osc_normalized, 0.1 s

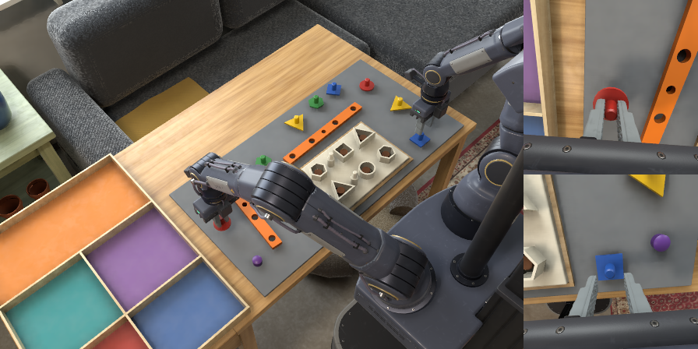R 329 -270 77, 0 0 -100, 0 -100 0, 34. L 498 358 64, 0 0 -100, 0 -100 0, 15. Base. Camera -159 672 1233, 48 -34 -81, -65 -75 -7

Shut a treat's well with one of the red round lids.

[0.000, 0.000, 0.000, 0.000, 0.000, 0.000, 0.38, -0.020, -0.070, 0.062, 0.000, 0.000, 0.000, 0.82, 0.000, 0.000, 0.000]
